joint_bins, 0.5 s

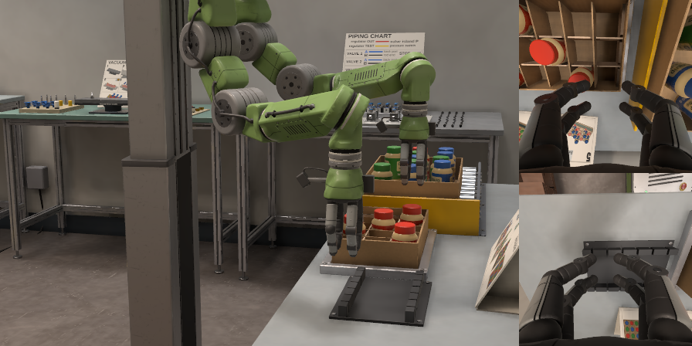R joints 41 -14 38 77 136 126 10, 363 -441 62, 0 0 -100, 9 100 0, 24, tips 19 -20 146, 18 20 146, -18 20 146, -18 -20 147. L joints -20 -1 41 63 134 128 58, 497 43 100, 1 -1 -100, 11 99 -1, 45, tips 19 31 146, 18 -30 146, -18 -30 146, -18 30 147. Torso joints 846. Base. Camera 454 -1881 474, -17 97 -19, 99 17 -1

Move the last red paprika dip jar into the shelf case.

128 128 128 128 128 128 128 49 128 128 128 128 128 128 128 128 128 128 128 128 183 105 158 135 112 152 59 90 128 128 128 128 128 128 128 128 128 128 128 128 128 128 128 128
